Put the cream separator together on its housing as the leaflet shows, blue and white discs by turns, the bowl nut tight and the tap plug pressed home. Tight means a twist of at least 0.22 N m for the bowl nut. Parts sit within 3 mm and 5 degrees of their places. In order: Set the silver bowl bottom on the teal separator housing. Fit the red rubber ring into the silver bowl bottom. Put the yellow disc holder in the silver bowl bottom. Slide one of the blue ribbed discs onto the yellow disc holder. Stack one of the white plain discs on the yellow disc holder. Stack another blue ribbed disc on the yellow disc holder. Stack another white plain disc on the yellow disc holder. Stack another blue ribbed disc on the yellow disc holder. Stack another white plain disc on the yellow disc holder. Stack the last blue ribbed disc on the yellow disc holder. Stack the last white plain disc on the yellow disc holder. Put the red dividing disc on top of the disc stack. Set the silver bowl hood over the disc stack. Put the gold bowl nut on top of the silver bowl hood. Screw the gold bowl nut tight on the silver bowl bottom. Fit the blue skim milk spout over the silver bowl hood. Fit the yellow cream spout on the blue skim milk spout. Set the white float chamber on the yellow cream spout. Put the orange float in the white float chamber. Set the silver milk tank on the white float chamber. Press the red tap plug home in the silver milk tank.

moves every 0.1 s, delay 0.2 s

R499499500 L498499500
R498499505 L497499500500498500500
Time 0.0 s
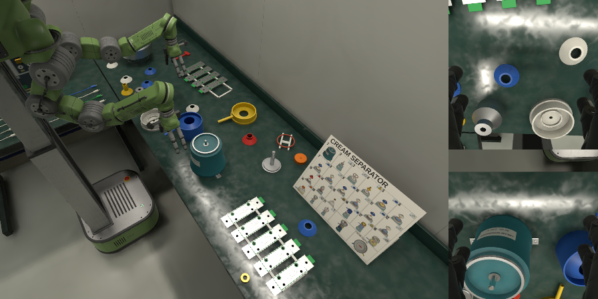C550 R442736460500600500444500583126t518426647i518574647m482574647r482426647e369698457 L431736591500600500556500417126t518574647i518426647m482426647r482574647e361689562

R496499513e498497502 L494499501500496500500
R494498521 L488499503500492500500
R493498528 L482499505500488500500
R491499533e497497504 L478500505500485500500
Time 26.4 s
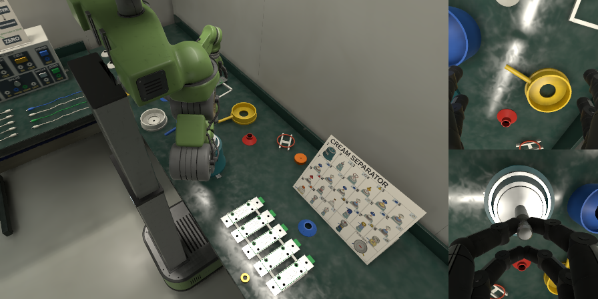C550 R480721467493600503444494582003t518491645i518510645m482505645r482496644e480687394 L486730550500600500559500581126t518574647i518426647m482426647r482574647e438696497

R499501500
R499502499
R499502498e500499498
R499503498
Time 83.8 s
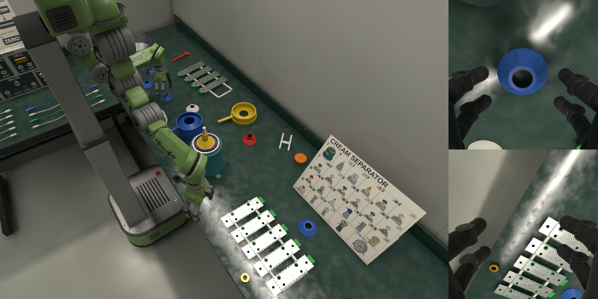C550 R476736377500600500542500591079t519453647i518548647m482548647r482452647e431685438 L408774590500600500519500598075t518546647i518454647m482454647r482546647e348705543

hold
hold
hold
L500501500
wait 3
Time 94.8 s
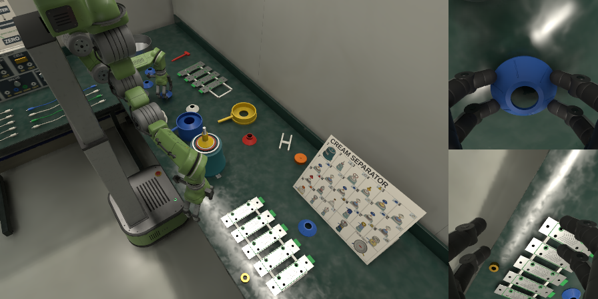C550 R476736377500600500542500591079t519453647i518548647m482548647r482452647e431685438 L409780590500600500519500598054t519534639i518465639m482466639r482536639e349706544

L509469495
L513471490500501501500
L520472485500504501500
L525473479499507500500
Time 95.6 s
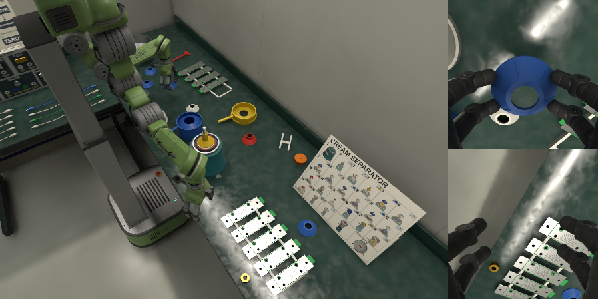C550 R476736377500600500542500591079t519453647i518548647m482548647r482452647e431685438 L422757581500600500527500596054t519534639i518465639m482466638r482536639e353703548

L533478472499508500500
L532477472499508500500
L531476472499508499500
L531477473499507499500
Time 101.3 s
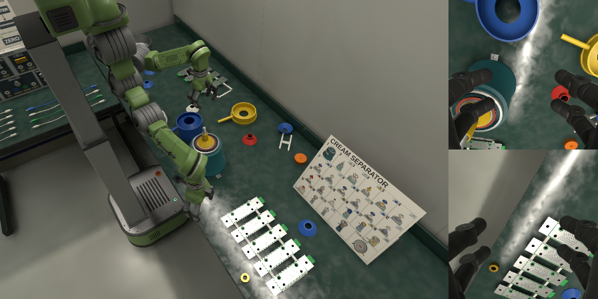C550 R476736377500600500542500591079t519453647i518548647m482548647r482452647e430685439 L474723508501600501572498569065t519541642i518460642m482459642r482541642e403682532

L493504554500494501500
L489505553500494500500
L484507551500494500500e483504519
L480509549501492500500
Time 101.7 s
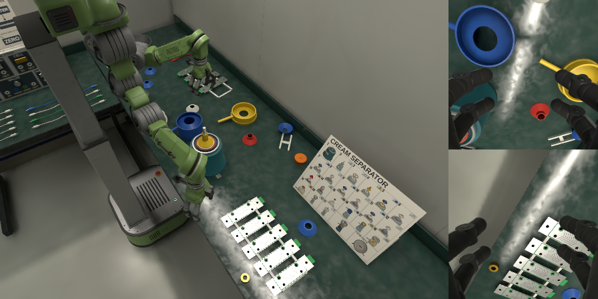C550 R476736377500600500542500591079t519453647i518548647m482548647r482452647e430685439 L472724531500600500566500575065t519541642i518460642m482459642r482541642e399684542

L477511546501490500500
L474513545501490500500
L473514544500490501500
L471516542500490501500
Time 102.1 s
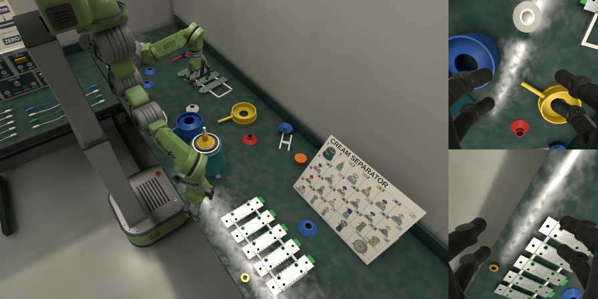C550 R476736377500600500542500591079t519453647i518548647m482548647r482452647e430684439 L465728551500600500557500582065t519541642i518460642m482459642r482541642e391688549

L469517540501489500500
L467517539501489500500
L467517539501490500500
L467518539501490501500
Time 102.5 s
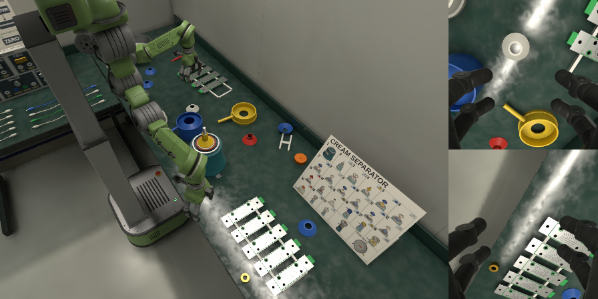C550 R476736377500600500542500591079t519453647i518548647m482548647r482452647e430684438 L453735569500600500544500590065t519541642i518460642m482459642r482541642e380693554

L467519538501490501500
L467518538500490500500
L467516538500490500500
L466515539501490500500
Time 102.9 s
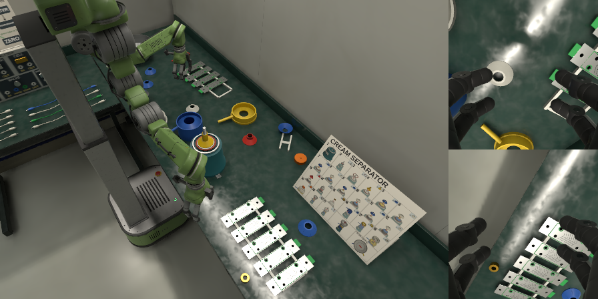C550 R476736377500600500542500591079t519453647i518548647m482548647r482452647e430684438 L440742585500600500530500595065t519541642i518460642m482459642r482541642e371697555

L466515539501490500500
L466518537501489501500
L466520535501489501500
L465520530501490500500
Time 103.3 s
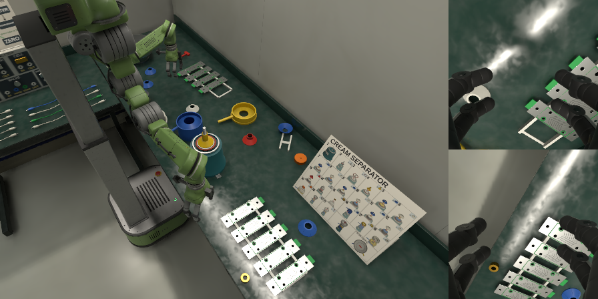C550 R476736377500600500542500591079t519453647i518548647m482548647r482452647e431684438 L426749601500600500516500599065t519541642i518460642m482459642r482541642e365699556

L465519525501491500500
L467517519501492500500
L468515515501493500500
L468515511501494501500
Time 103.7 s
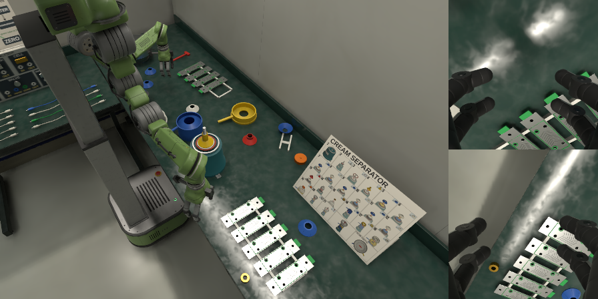C550 R476736377500600500542500591079t519453647i518548647m482548647r482452647e431684438 L412757613500600500502500600065t519541642i518460642m482459642r482541642e361701556

L468515510501494501500
L468515508500494500500
L468514508500494500500
L468515506501494500500
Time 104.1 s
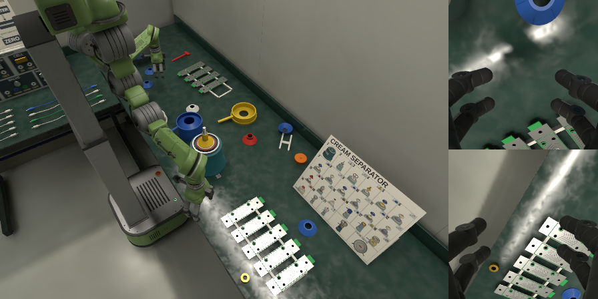C550 R476736377500600500542500591079t519453647i518548647m482548647r482452647e431684438 L399764619500600500492500600065t519541642i518460642m482459642r482541642e358703554

L468515505501494501500
L468515505500494501500
L469514505500494500500
L473512505500495500500
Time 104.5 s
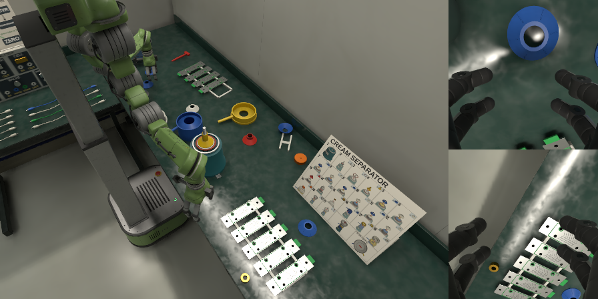C550 R476736377500600500542500591079t519453647i518548647m482548647r482452647e431684438 L386770621500600500484500599065t519541642i518460642m482459642r482541642e355704551

L480510503501496501500
L489506502
hold
L499499500500500500500
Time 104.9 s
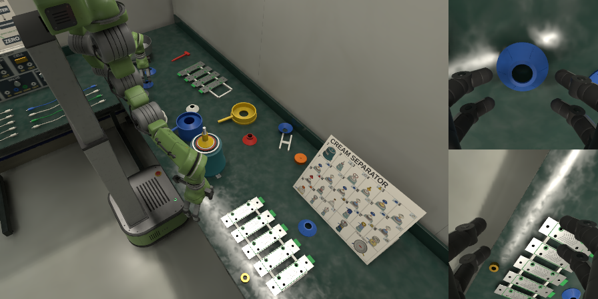C550 R476736377500600500542500591079t519453647i518548647m482548647r482452647e431684438 L375775623500600500476500597065t519541642i518460642m482459642r482541642e354704550

hold
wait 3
L500501501
hold
hold
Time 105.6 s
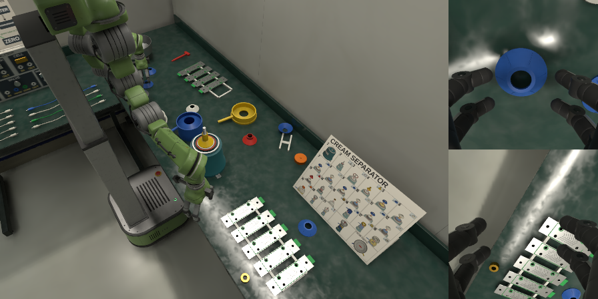C550 R476736377500600500542500591079t519453647i518548647m482548647r482452647e431684438 L374775623499600501476499597065t519541642i518460642m482459642r482541642e354704549

hold
Re500504500 L499505500e500507500
L499511499
L499513499
L500512499
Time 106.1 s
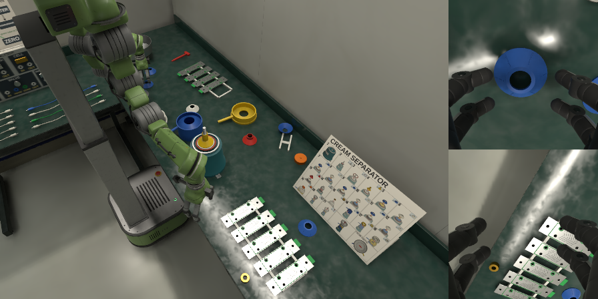C550 R476736377500600500542500591079t519453647i518548647m482548647r482452647e431684438 L374777623499600500476499597065t519541642i518460642m482459642r482541642e354705549

L499513499
L499511499
L499508499500499499500
L499506499
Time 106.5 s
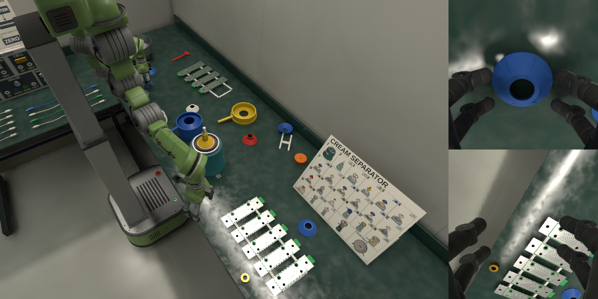C550 R476736377500600500542500591079t519453647i518548647m482548647r482452647e431685438 L375782622499600500476500597065t519541642i518460642m482459642r482541642e354707549

L499505500500500500500
L499505501
L500504501
L500505499
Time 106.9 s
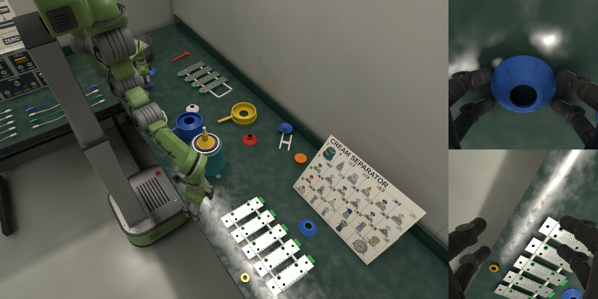C550 R476736377500600500542500591079t519453647i518548647m482548647r482452647e431685438 L374785622500600500475500597065t519541642i518460642m482459642r482541642e354707550

hold
Lm500501501
Li500499501
hold
Lt500498498i500503497m500504497r500496497
Lt500496497i500502500m500503500r500497500
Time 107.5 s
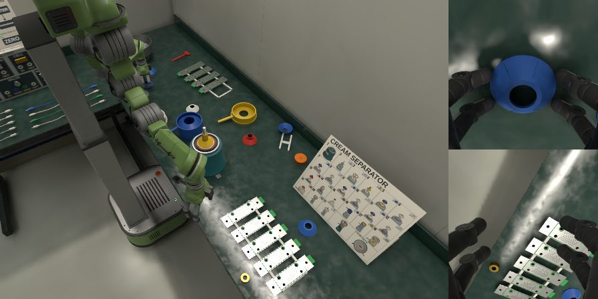C550 R476736377500600500542500591079t519453647i518548647m482548647r482452647e431685438 L375785622500600500475500597065t519541642i518460641m482459641r482541642e354707550

Lt500495499i500507499m500507499r500493499
L499503500t500494499i500508499m500508499r500492499
Lt500496500i500507499m500507499r500493499
Lm500504499
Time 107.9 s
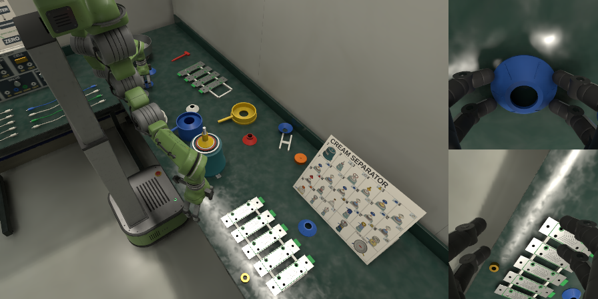C550 R476736377500600500542500591079t519453647i518548647m482548647r482452647e431685438 L375785622500600500475500597058t519537640i518463640m482463640r482537640e354707550

Lm500503500
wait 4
L499502500
L499501500
L499499500
L499496500
L499494500
L499493500t500497499i500506499m500504499r500493499
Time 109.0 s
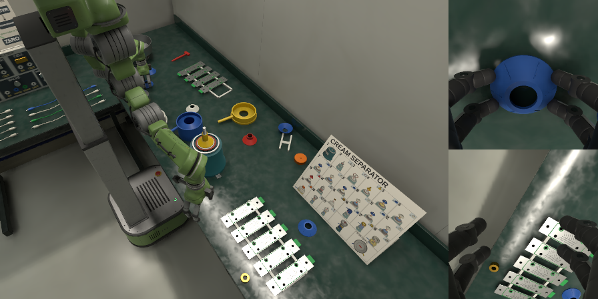C550 R476736377500600500542500591079t519453647i518548647m482548647r482452647e431685438 L375785622500600500475500597056t519536640i518464640m482465640r482536640e354707550

L499495500i500507499
hold
Lm500505499
hold
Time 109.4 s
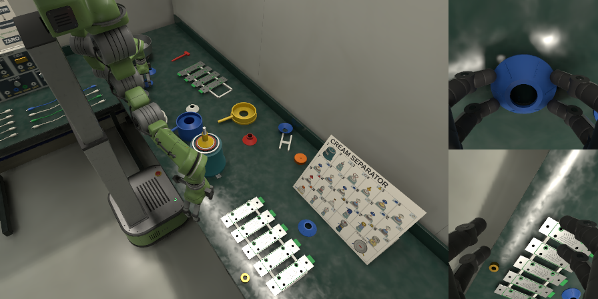C550 R476736377500600500542500591079t519453647i518548647m482548647r482452647e431685438 L375783622500600500475500597055t519535639i518464640m482465640r482536640e354707549

hold
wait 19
L502494500
L505488499
L508486498
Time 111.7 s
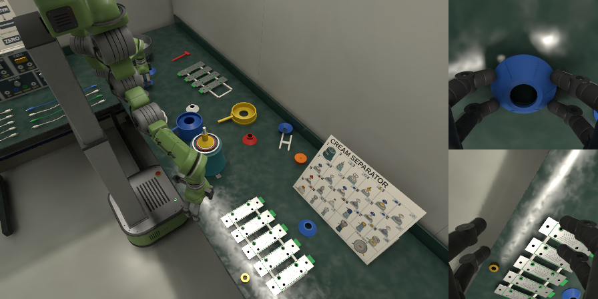C550 R476736377500600500542500591079t519453647i518548647m482548647r482452647e431685438 L375783622500600500475500597055t519535639i518464640m482465640r482536640e354707549

L510488496
L514491494499503500500
L518494491499505500500
L524496488500507500500
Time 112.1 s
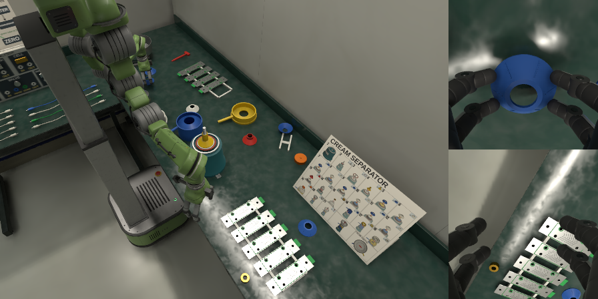C550 R476736377500600500542500591079t519453647i518548647m482548647r482452647e431685438 L378777621499600501476499597055t519535639i518464640m482465640r482536640e354706549

L528498485500508499500
L530498484500508499500
L529498483499508499500
L530498484499508499500
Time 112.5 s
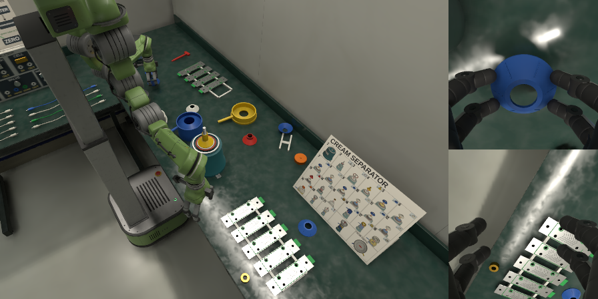C550 R476736377500600500542500591079t519453647i518548647m482548647r482452647e431685438 L389776616499600500486500599055t519535639i518464640m482465640r482536640e354706548

L530498485500509499500
L530497486500509500500
L529497485500508500500
L529497484499508499500
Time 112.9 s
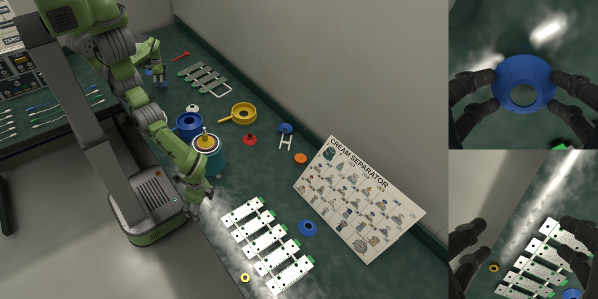C550 R476736377500600500542500591079t519453647i518548647m482548647r482452647e431685438 L402775609499600501498499600055t519535639i518464640m482465640r482536640e354706549

L528497482499508499500
L528496482499509499500
L528496481499508499500
L527497481499508499500
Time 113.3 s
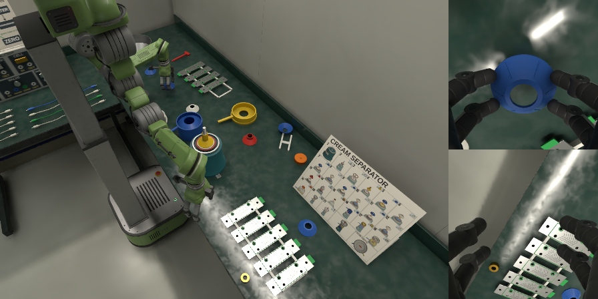C550 R476736377500600500542500591079t519453647i518548647m482548647r482452647e431685438 L414774602499600500510500600055t519535639i518464640m482465640r482536640e357706551

L527498480500507499500
L525498479500507499500
L525498478500506499500
L524498478499506500500
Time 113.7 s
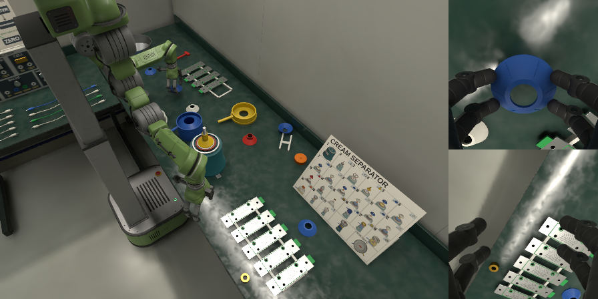C550 R476736377500600500542500591079t519453647i518548647m482548647r482452647e431685438 L426773594499600500521500598055t519535639i518464640m482465640r482536640e361706553

L524498477499506500500
L523499476499506499500
L523499476500506499500
L522498476500506499500
